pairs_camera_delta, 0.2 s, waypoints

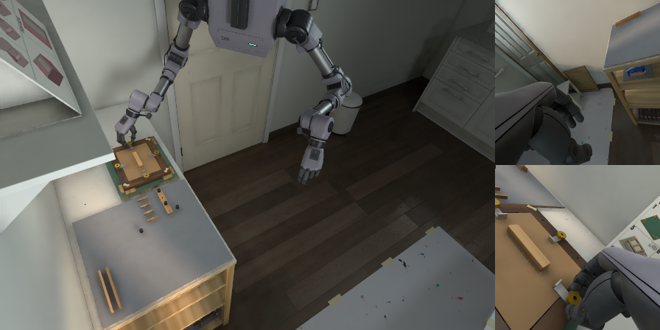R -580 -111 1511, -9 69 72, -65 51 -57, 17, tips 14 30 124, 22 62 125, 5 61 125, -12 42 56, -28 39 51. L 226 44 1264, -9 68 73, 31 -68 67, 34, tips 15 -23 124, 23 -71 125, 5 -71 125, -11 -40 66, -27 -38 60. Base. Camera 1142, 8 -67 -73

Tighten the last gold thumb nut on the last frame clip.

R: position x=-1 y=+1 z=-1 rotation rx=-3.5 ry=+33.9 rz=+37.8 grip=-15 thumb thumb_x=+2 thumb_y=+9 thumb_z=-2 index index_x=-1 index_y=-8 index_z=-3 middle middle_x=+0 middle_y=-6 middle_z=-2 ring ring_x=+0 ring_y=+0 ring_z=+0 little little_x=+0 little_y=+0 little_z=+0 | L: position x=-1 y=+0 z=-1 rotation rx=-0.2 ry=+0.2 rz=+0.0 grip=+1 thumb thumb_x=+0 thumb_y=+1 thumb_z=+0 index index_x=+0 index_y=+0 index_z=-1 middle middle_x=+0 middle_y=+0 middle_z=-1 ring ring_x=+0 ring_y=+0 ring_z=+0 little little_x=+0 little_y=+0 little_z=-1 | base forward=+0 left=+0 turn_left=+0.0
